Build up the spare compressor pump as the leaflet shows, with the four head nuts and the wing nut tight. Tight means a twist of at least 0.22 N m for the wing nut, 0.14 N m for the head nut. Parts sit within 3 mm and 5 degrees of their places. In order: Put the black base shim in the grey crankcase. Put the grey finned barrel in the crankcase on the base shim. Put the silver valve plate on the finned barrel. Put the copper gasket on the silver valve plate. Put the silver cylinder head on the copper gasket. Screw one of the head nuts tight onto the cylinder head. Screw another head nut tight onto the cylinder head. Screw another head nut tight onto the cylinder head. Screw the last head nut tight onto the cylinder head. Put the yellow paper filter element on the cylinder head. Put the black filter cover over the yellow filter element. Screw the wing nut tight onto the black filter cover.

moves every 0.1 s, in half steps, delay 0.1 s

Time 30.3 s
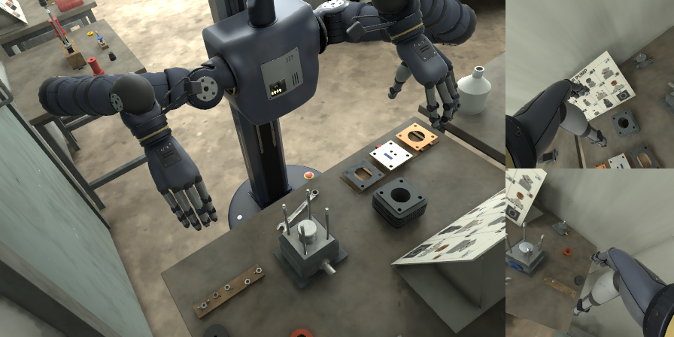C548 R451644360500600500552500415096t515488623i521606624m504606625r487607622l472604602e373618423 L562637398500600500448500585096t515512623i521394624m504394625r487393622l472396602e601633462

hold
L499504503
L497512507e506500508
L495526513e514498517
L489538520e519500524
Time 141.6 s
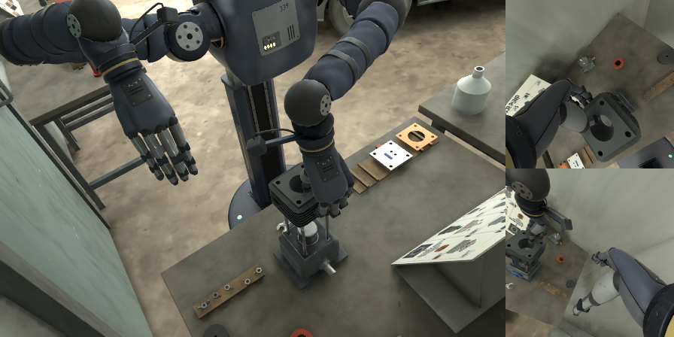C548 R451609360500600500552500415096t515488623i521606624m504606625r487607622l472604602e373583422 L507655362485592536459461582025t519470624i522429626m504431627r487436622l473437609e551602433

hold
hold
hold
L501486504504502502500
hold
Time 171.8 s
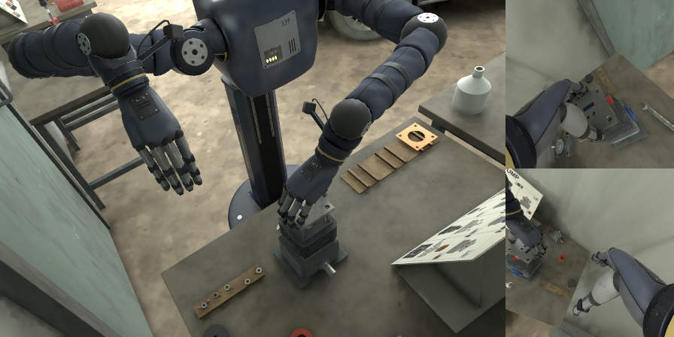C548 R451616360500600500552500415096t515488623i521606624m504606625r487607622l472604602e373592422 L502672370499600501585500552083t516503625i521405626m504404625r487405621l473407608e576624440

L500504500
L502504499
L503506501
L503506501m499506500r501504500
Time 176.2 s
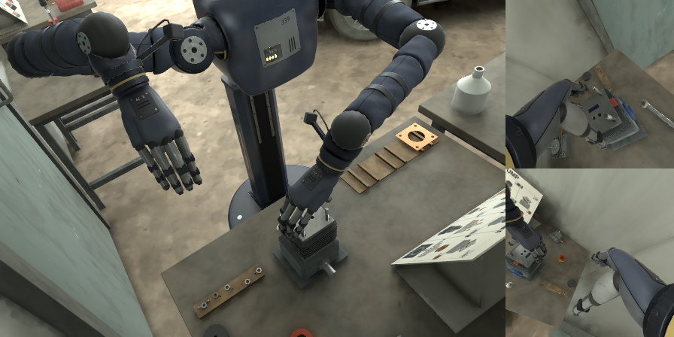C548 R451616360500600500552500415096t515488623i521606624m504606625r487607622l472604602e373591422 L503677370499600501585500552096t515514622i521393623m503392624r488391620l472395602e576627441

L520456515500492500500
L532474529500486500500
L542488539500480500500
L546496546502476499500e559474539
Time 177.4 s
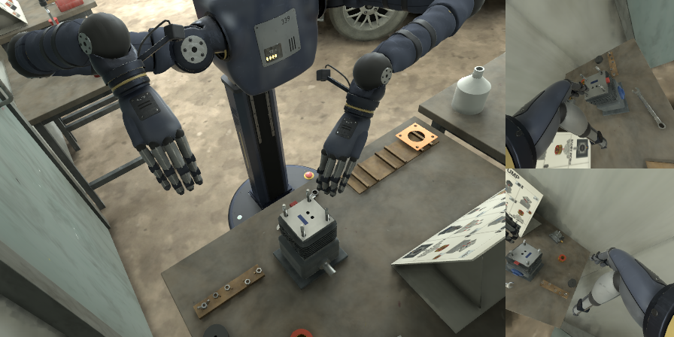C548 R451617360500600500552500415096t515488623i521606624m504606625r487607622l472604602e373591422 L523667389500600500563500578096t515514622i521393623m503392624r488391620l472395602e600614459

hold
hold
L507502507500498500500t500503498i500496498m501496498r500497498l500496497
L515506514500492500500t500508495i500492495m501492496r500493496l500493494
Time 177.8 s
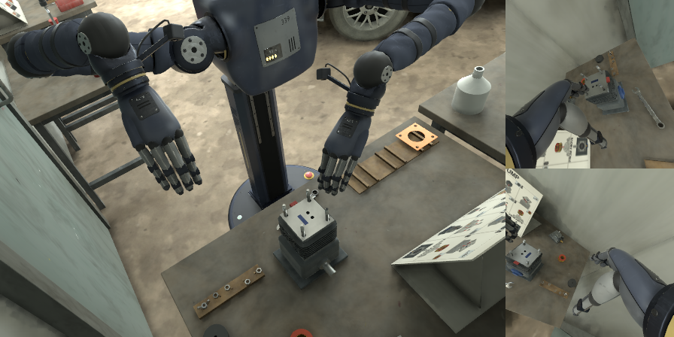C548 R451616360500600500552500415096t515488623i521606624m504606625r487607622l472604602e373591422 L523666390500600500562499578096t515514622i521393623m504392624r488391620l472394602e600614459

L524514525500486500500
L536520534500482500500m500496498
L544524542500478500500
L549528549500476500500t500501499
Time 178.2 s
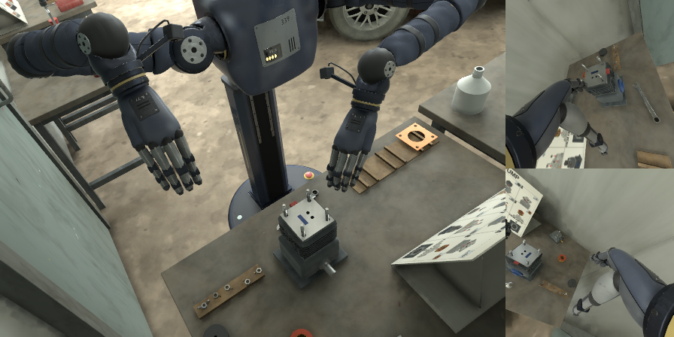C548 R451616360500600500552500415096t515488623i521606624m504606625r487607622l472604602e373591422 L530670396500600500553500585096t515521619i521385619m504384620r488385616l472390599e605615464

L553530551500474500500t500500499l499496497
L554530553500474500500e534510559
L553532551502474499500
L550534548502472499500l500499499
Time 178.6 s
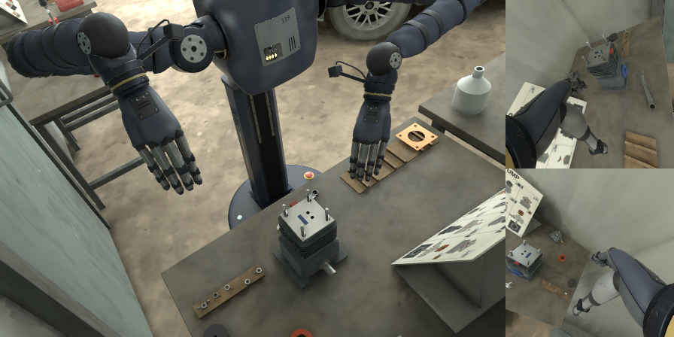C548 R451616360500600500552500415096t515488623i521606624m504606625r487607622l472604602e373591422 L541676407500600500535500594096t515521618i521385619m504384620r488384616l472387596e613618477

L551534545500472500500
L552530544500474500500
L554530546502474499500
L553530548502474499500
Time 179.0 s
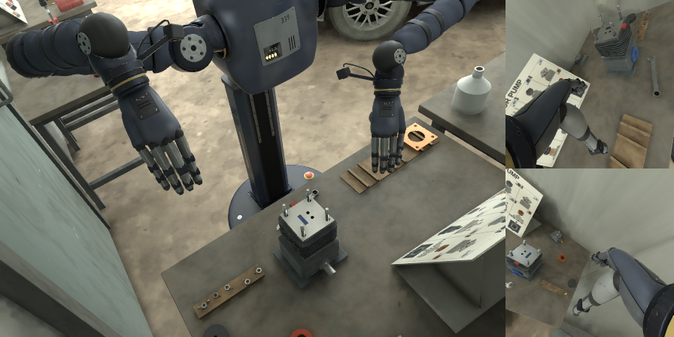C548 R451616360500600500552500415096t515488623i521606624m504606625r487607622l472604602e373591422 L552683417500600500515500599096t515521618i521385619m504384620r488384616l472389597e618623490

L553530551500474500500e513512569
L555528554500472500500
L555528554502472499500
L554530553502474499500
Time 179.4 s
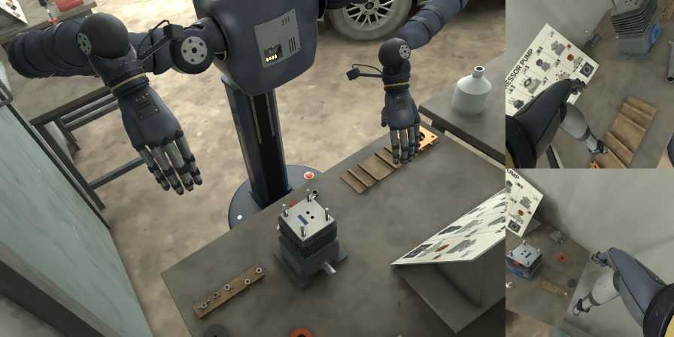C548 R451616360500600500552500415096t515488623i521606624m504606625r487607622l472604602e373591422 L564690428500600500494500600096t515521618i521385619m504384620r488384616l472389597e621626505

L550530551500474500500
L547530550500474500500
L545534551502476499500e494500562
L544538552502478499500
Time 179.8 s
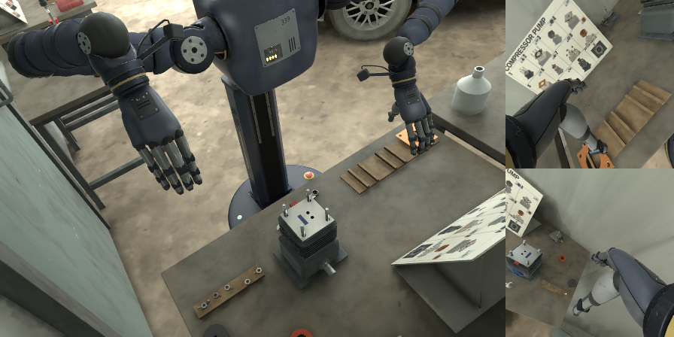C548 R451616360500600500552500415096t515488623i521606624m504606625r487607622l472604602e373591422 L575697439500600500474500597096t515521618i521385619m504384620r488384616l472388597e621629521

L547542550500478500500
L550546548500478500500
L549544549500480500500
L546544549500480500500
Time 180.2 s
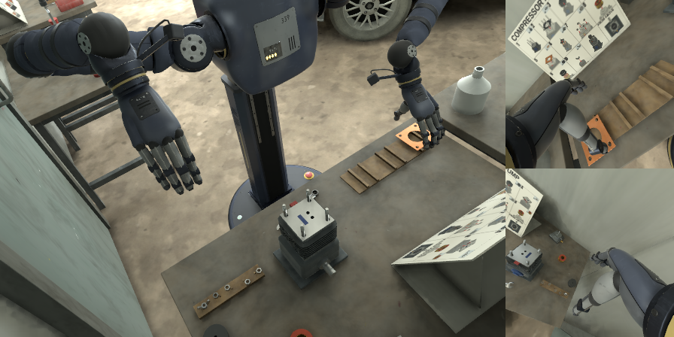C548 R451616360500600500552500415096t515488623i521606624m504606625r487607622l472604602e373591422 L586706450500600501459499591096t515521618i521385619m504384620r488384616l472388597e619629534

L537540543500482500500
L530532533500486500500
L523524523500490500500
L516516516500492500500
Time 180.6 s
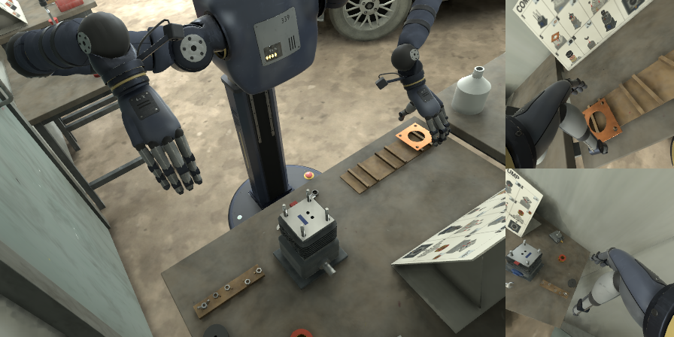C548 R451616360500600500552500415096t515488623i521606624m504606625r487607622l472604602e373591422 L593714459499600500448499586096t515521618i521385619m504384620r488384616l472388597e616628542

L508508509
hold
hold
hold
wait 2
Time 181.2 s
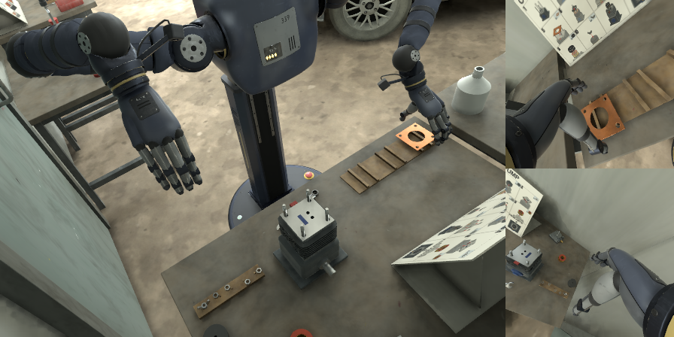C548 R451616360500600500552500415096t515488623i521606624m504606625r487607622l472604602e373591422 L595715460499600500446499584096t515521618i521385619m504384620r488384616l472388597e616628544

hold
L499502498
L499506498
L501510497
L501514497
L499520498499500498500
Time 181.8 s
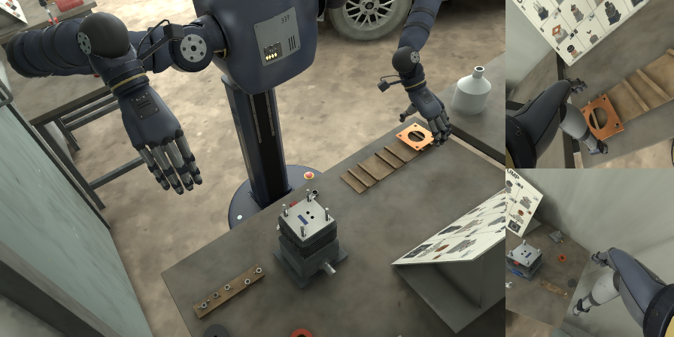C548 R451616360500600500552500415096t515488623i521606624m504606625r487607622l472604602e373591422 L595717460499600501446499584096t515521618i521385619m504384620r488384616l472388597e616629543

L497524499
L497522499
L499518498
L500514500
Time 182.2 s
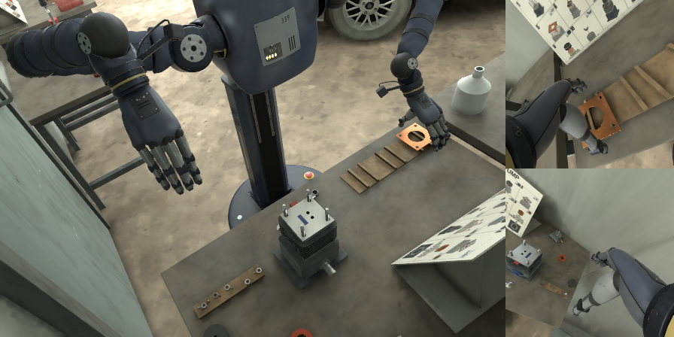C548 R451616360500600500552500415096t515488623i521606624m504606625r487607622l472604602e373591422 L594721459500600500446500584096t515521618i521385619m504384620r488384616l472388597e616631540

L500508500
hold
hold
L502500499
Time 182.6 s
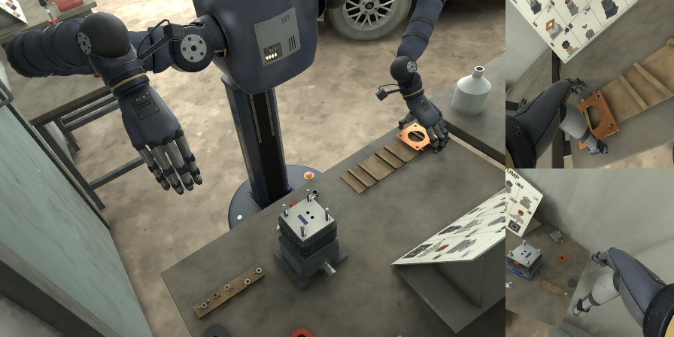C548 R451616360500600500552500415096t515488623i521606624m504606625r487607622l472604602e373591422 L594723459500600500446500584096t515521618i521385619m504384620r488384616l472388597e617632540

hold
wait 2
Lt500496503i500504503m500506503r500505503l500510507
hold
Li500506503m500505503r500505503l500508505
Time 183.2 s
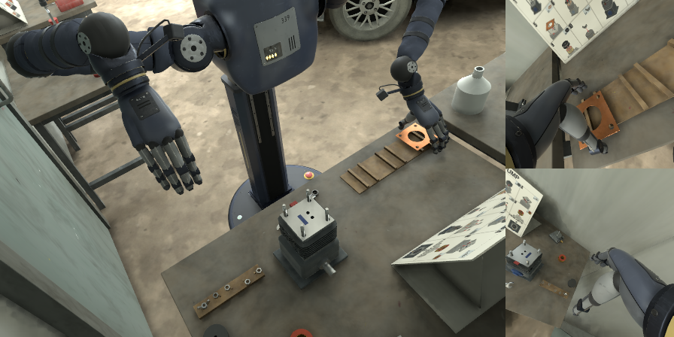C548 R451616360500600500552500415096t515488623i521606624m504606625r487607622l472604602e373591422 L595723459500600500446500584096t515520618i521385619m504386621r488386617l472390599e617632539

Lt500494503i500507504m500505503r500505503l500503502
Lm500505502r500505502l500502501
Lt500497501i500505502m500505501r500505501l499500500
Lt500501499i500504502m500505501r500505500l500502501
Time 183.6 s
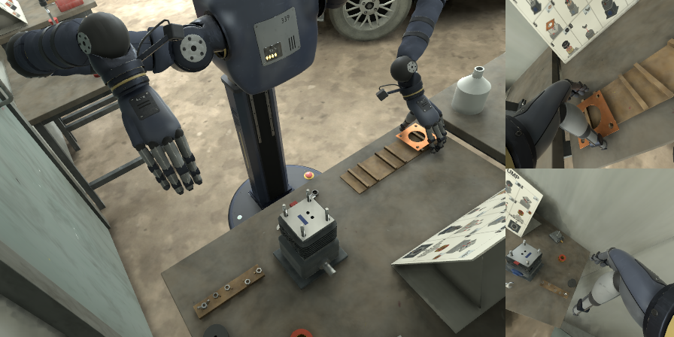C548 R451616360500600500552500415096t515488623i521606624m504606625r487607622l472604602e373591422 L595723459500600500446500584096t515515622i521393624m504393625r488393621l472399604e617632539

Lm500505500r500506500l500499500
Li500505501m500505500r500506500
Li500507501m500504500r500506500l500501501
Li500505500m500505500r499506500l500504502
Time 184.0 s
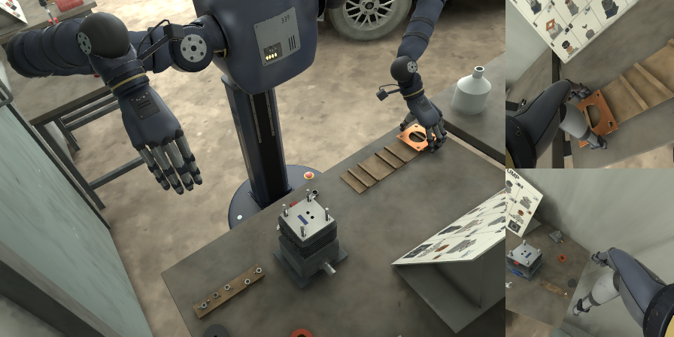C548 R451616360500600500552500415096t515488623i521606624m504606625r487607622l472604602e373591422 L595723459500600500446500584096t515515621i521398625m504400625r488400621l472399604e617632539

Li500503500m500505500r499506500l500504502
Li500503500m500505500r500506500
Li500504500m500505500r500506500l500503501
Lm500505500r500506500l500504502
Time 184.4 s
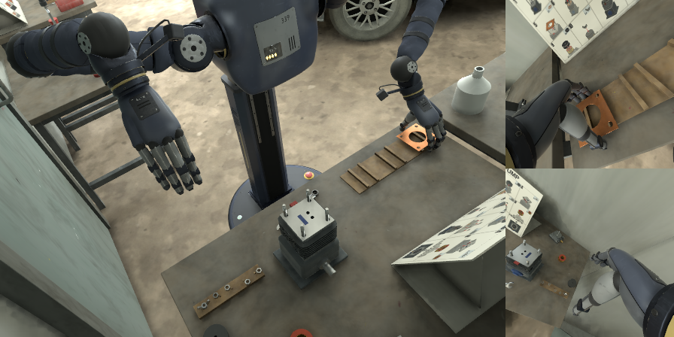C548 R451616360500600500552500415096t515488623i521606624m504606625r487607622l472604602e373591422 L595723459500600500446500584095t515516621i521405626m504406625r487408621l472403606e617632539

Li500503500m499500500r500506500l500502501
L498500501i500504500r500506500l500507502
L498500501m500499500r500505500
Li500499500r500500501l500505501
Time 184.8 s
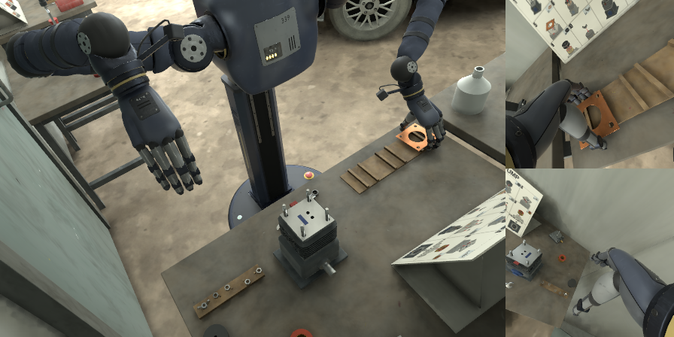C548 R451616360500600500552500415096t515488623i521606624m504606625r487607622l472604602e373591422 L595723459500600500446500584093t515516621i521409626m504407625r487415621l472408608e617632539

Lt500495502i500501500m500501500r500496500l500499500
Lt500493502i500502500m500502500
Lr500498500
Li500503500m500504500r500501500
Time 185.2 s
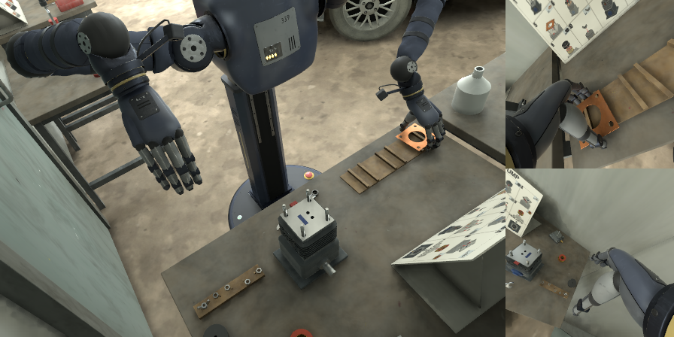C548 R451616360500600500552500415096t515488623i521606624m504606625r487607622l472604602e373591422 L594723459500600500446500584090t515513622i521410626m504406625r487413622l472411609e617632539

Ll500501500
Lt500493503i500509500m500509500l500507500
hold
hold
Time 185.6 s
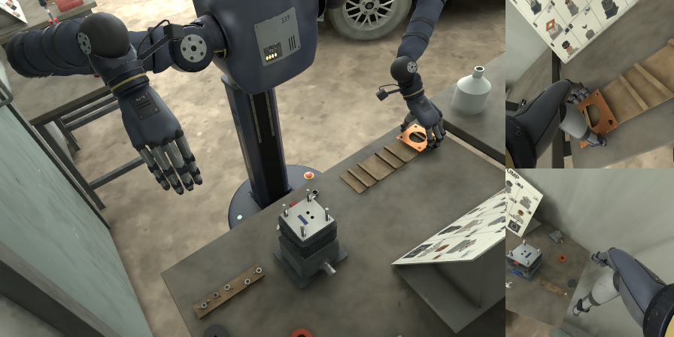C548 R451616360500600500552500415096t515488623i521606624m504606625r487607622l472604602e373591422 L595723459500600500446500584087t515511623i521411625m504408626r487412622l473414609e617632539

Lt499492502i500506500r500502500
hold
hold
hold
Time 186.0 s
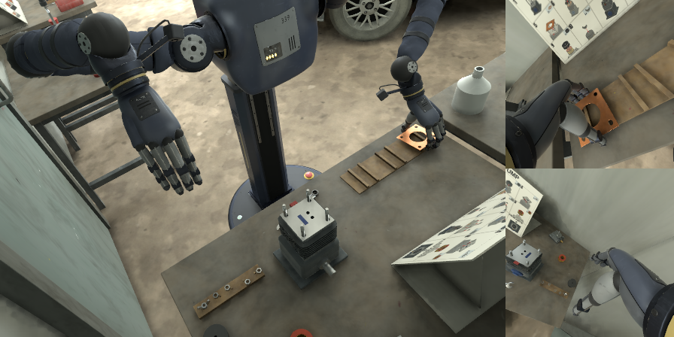C548 R451616360500600500552500415096t515488623i521606624m504606625r487607622l472604602e373591422 L595723459500600500446500584084t515511623i521414625m504409626r487414622l473418609e617632539

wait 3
L500502500500502500500
L502500499500504500500
L503500498500504500500
L505502497500504500500
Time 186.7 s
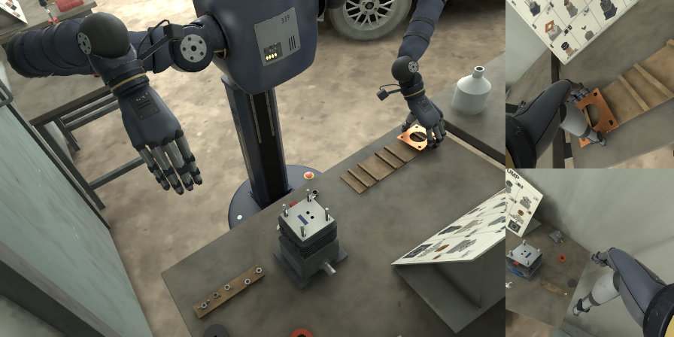C548 R451616360500600500552500415096t515488623i521606624m504606625r487607622l472604602e373591422 L595723459500600500448500585083t514511623i521414625m504411626r487414622l473418609e617632539

hold
L502500499t500493502m500502499
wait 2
L499502503t500496501i500502500m500501500
L499502506500498500500t500499500i500500501m500500501
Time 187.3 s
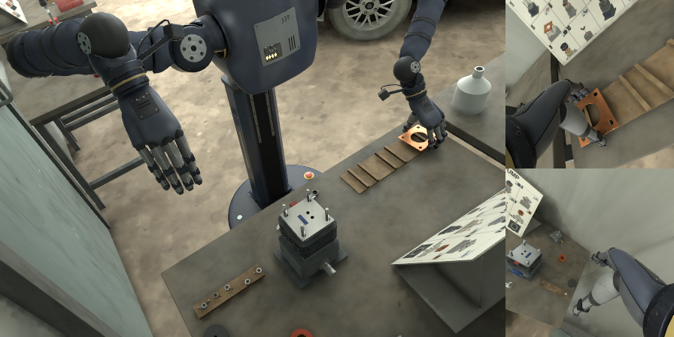C548 R451616360500600500552500415096t515488623i521606624m504606625r487607622l472604602e373591422 L595723458500600500449500586083t515511623i521414625m504413625r487414622l473418609e617632539

L498502508500496500500t500502499i500499500m500499500r500498500l500498500
L498502508t500503498i500498500m500498500r500497500l500497500
L498502508500496500500t500505498i500497500m500497500r500495500l500496500
L497500507t500508496i500489500m500489500r500488500l500494499
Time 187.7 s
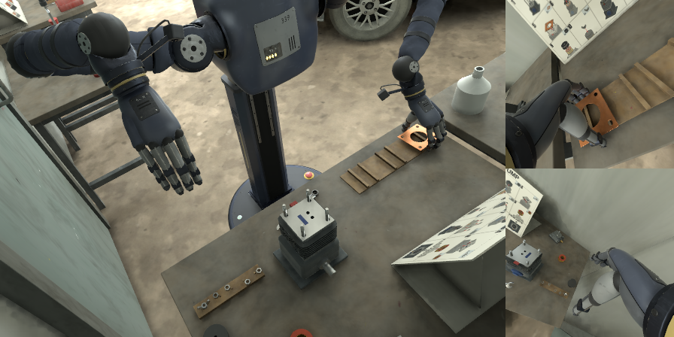C548 R451616360500600500552500415096t515488623i521606624m504606625r487607622l472604602e373591422 L595724459500600500448500585088t515513622i521411625m504409625r487412622l473416609e616632540

L498500504i500481497m500482499r500483500l500487496
Lt500502499m500484499l500485494
L500500500t500498501i500494498m500494499r500493499l500489495
Lt500495503i500500501m500501500l499493497
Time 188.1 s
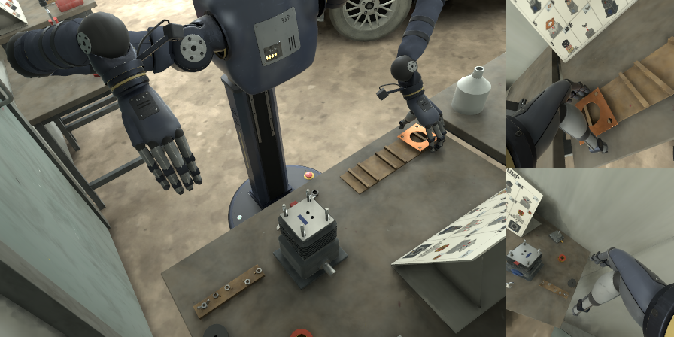C548 R451616360500600500552500415096t515488623i521606624m504606625r487607622l472604602e373591422 L595724460500600501446500584096t515520619i521393623m504391625r487395622l473402605e616632540

Lt500494503
hold
Lm500501500l500499500
hold
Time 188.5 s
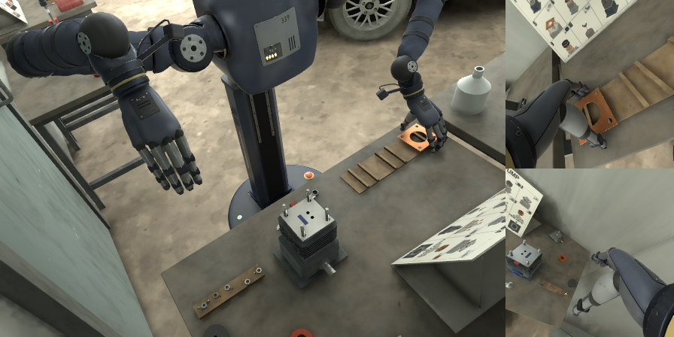C548 R451616360500600500552500415096t515488623i521606624m504606625r487607622l472604602e373591422 L595724460500600501446500584096t514514622i521393623m504392625r487393621l472395602e616632540

hold
L502500496
L505500494500498500500
L505500494
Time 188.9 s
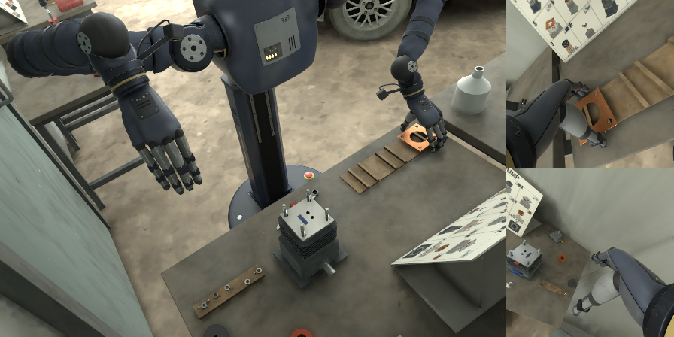C548 R451616360500600500552500415096t515488623i521606624m504606625r487607622l472604602e373591422 L595724460500600501446500584096t515513622i521393623m504393625r487393621l472396603e616632540

L505500494
L505498494
L505498494500498500500
hold
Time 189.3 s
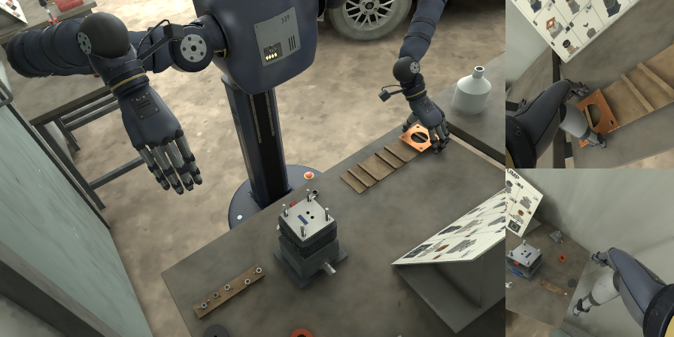C548 R451616360500600500552500415096t515488623i521606624m504606625r487607622l472604602e373591422 L596724458500600501446499584096t515513622i521393623m504393625r487393621l472396603e617632539

hold
hold
L499500506
L497500509500498500500
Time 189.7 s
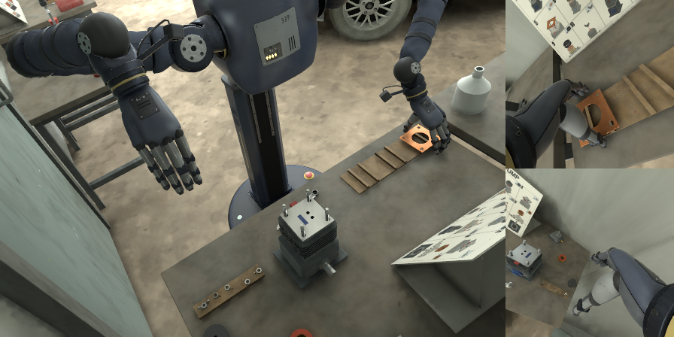C548 R451616360500600500552500415096t515488623i521606624m504606625r487607622l472604602e373591422 L597723458500600501445500583096t515513622i521393623m504393625r487393621l472396603e617633539

L495500511500496500500
L494500509500496500500
hold
hold
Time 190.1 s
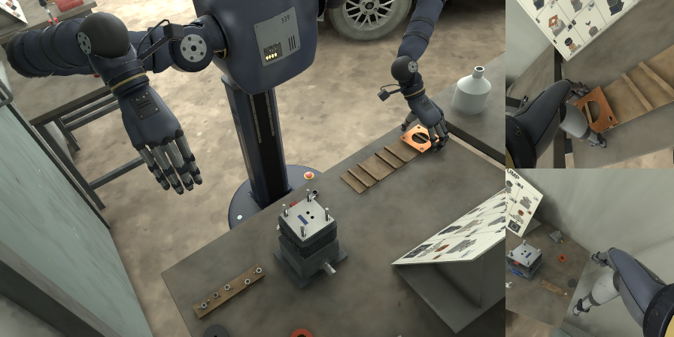C548 R451616360500600500552500415096t515488623i521606624m504606625r487607622l472604602e373591422 L596723460500600500443500582096t515513622i521393623m504393625r487393621l472396602e616632540

hold
Lt500496502i500504502m500505501r501507501l500504502
hold
Lt500496501m500505500r500506500l500505502
Lt500497501i500504501m500504500r500504500l500505503
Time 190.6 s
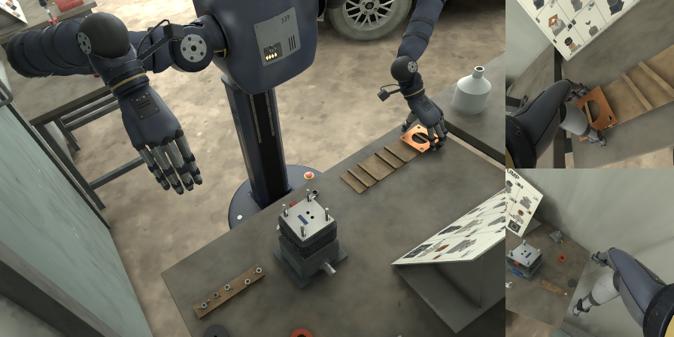C548 R451616360500600500552500415096t515488623i521606624m504606625r487607622l472604602e373591422 L596723460500600501443500582096t515510624i521396625m504397626r488399622l473402606e616632540

Lt500494501i500506501m500504500r500504500l499505502
Lt500494500i500505500m500505500r500505500l499504502
Li500504500m500504500r500505500l500506501
Lt500502500i500503500m500505500r500499500l500508501
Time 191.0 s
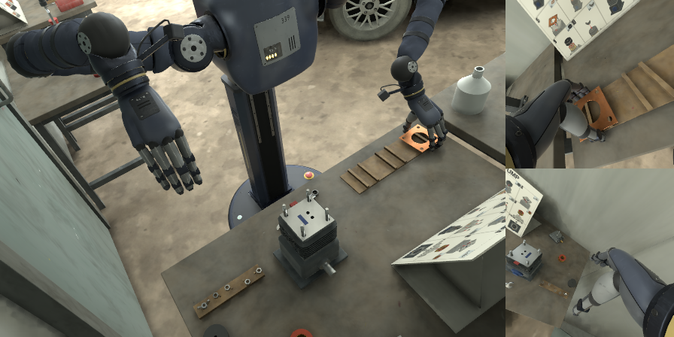C548 R451616360500600500552500415096t515488623i521606624m504606625r487607622l472604602e373591422 L596724460500600501443500582086t515504624i521403626m504403625r488404622l472409608e616632540

Li500504500m500505500r500499500
L498500501i500499500m500505500l500505500
Lt500497501i500499500m500499500l500496500e502496496
Lt501491502i500502501m500501500r500501500l500491499
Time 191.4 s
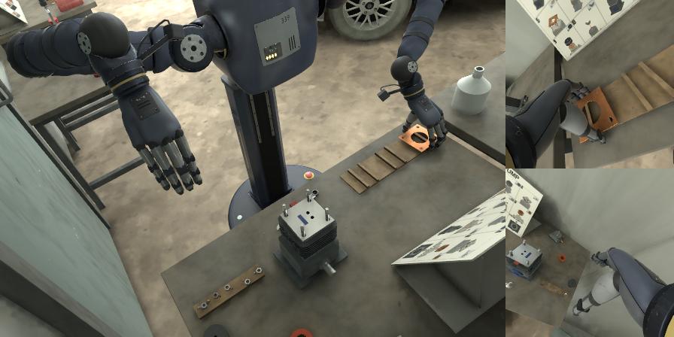C548 R451616360500600500552500415096t515488623i521606624m504606625r487607622l472604602e373591422 L596724460500600501443500582087t515507624i521404626m504406625r488403622l473417609e616632540

hold
Lt500493501m500503500
Li500504500r500502500
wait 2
L500496500m500503500
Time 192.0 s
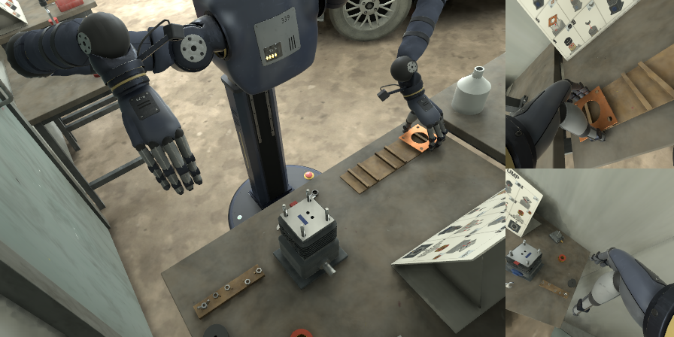C548 R451616360500600500552500415096t515488623i521606624m504606625r487607622l472604602e373591422 L596724460500600501443500582084t515504625i521404626m504406625r488404621l473408608e617632539

L501490502
L501488502
L500488500
hold
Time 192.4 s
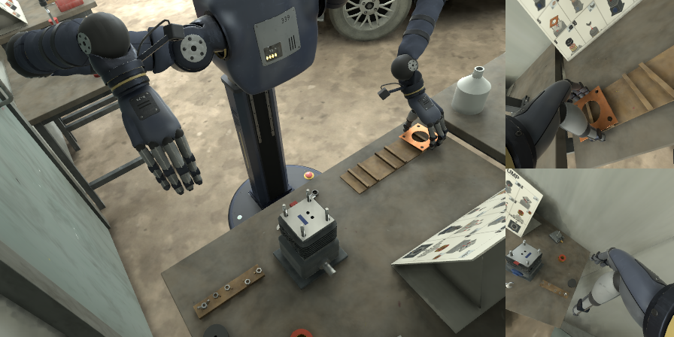C548 R451616360500600500552500415096t515488623i521606624m504606625r487607622l472604602e373591422 L596722460500600501443500582084t515504625i521404625m504406625r488404621l473408608e617631540

hold
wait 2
Lt499495501r500502500
hold
hold
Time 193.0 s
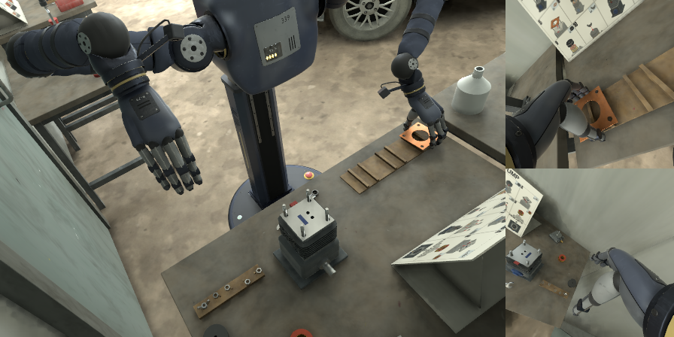C548 R451616360500600500552500415096t515488623i521606624m504606625r487607622l472604602e373591422 L596721460500600501443500582084t515504625i521405625m504407625r488404621l473408608e616631540

L496488498
L494476495t501494501m500501500r500502500
L489466491
L484458487t501497500r500502500l500501500
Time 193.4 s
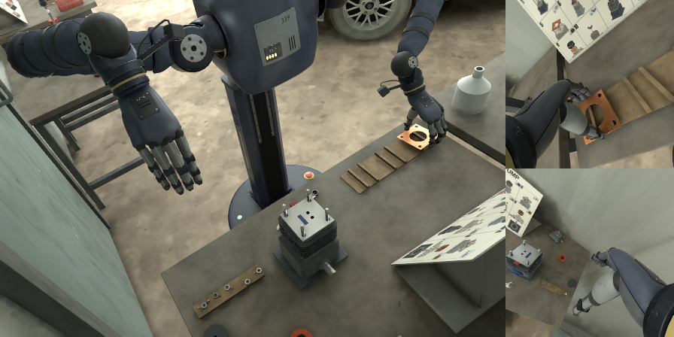C548 R451616360500600500552500415096t515488623i521606624m504606625r487607622l472604602e373591422 L595719460500600501443500582077t514500626i521407626m504408625r488406621l473408608e616630541

L500502500i500501500
Lm500501500r500502500
Lt500499500i500501500
Li500501500r500502500l500501501
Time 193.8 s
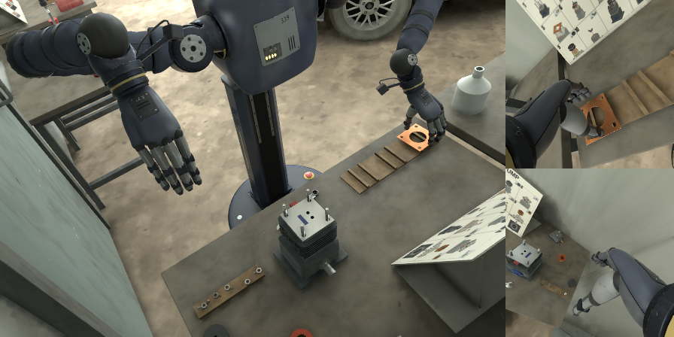C548 R451616360500600500552500415096t515488623i521606624m504606625r487607622l472604602e373591422 L594717459500600501443500582073t515497626i521408626m504408625r488408621l473409608e616630541

Li500501500m500501500
Lt500507499i500499500m500502500r500502500l500503501
Lt500503499i500503500m500505500r500506500l500506501
Lt500502499m500505500l500505500
